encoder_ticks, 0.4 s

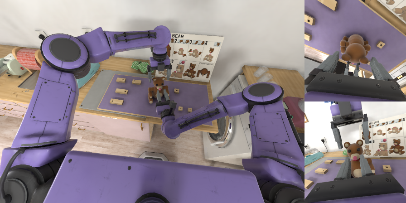R joints 92 23 51 128 -59 116 82, 475 -10 138, 97 26 -1, 26 -97 0, 30. L joints 115 6 59 66 -18 -97 -88, 549 11 174, -13 -4 -99, 26 -97 1, 94. Torso joints 784. Base. Head 6 58. Camera 119 7 613, 53 5 -85, 10 -99 0
3100,2307,2631,3499,1375,3368,2982,30,3359,2116,2717,2794,1845,945,1042,94,784,0,0,2048,2114,2709

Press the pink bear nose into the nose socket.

3379,2567,2504,3628,1748,2768,3145,30,3421,2172,2723,2790,1910,846,1043,94,786,0,0,2048,2113,2708
